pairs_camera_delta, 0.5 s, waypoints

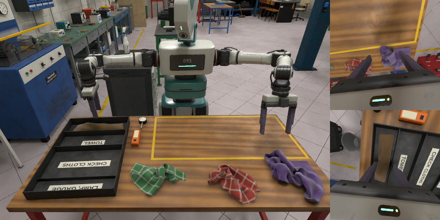R -363 9 1083, 2 80 60, 4 59 -80, 60. L 494 95 910, 2 96 27, 100 -1 -2, 104. Base. Camera 1535, -2 -85 -53

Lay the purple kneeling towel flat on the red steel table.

R: position x=+0 y=+0 z=+0 | L: position x=+17 y=+55 z=-42 rotation rx=-5.4 ry=+0.3 rz=+0.1 grip=+14 | base forward=+0 left=+0 turn_left=+0.0
